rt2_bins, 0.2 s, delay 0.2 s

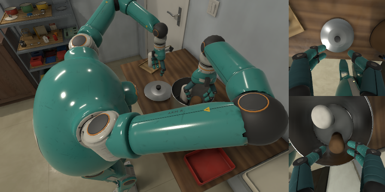R 426 -120 255, 0 0 -100, 93 -38 0, 54, tips 0 -36 145, 12 35 146, -12 35 146. L 399 198 177, 0 0 -100, 0 -100 0, 55, tips 0 37 145, 12 -35 146, -12 -35 146. Base. Camera 56 -470 770, 24 63 -74, 93 -38 -3

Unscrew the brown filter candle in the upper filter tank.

0 128 128 128 128 128 128 146 128 128 128 128 128 128 128 128 128 128 128 128 128 128 128 143 128 128 128 128 128 128 128 128 128 128 128 128
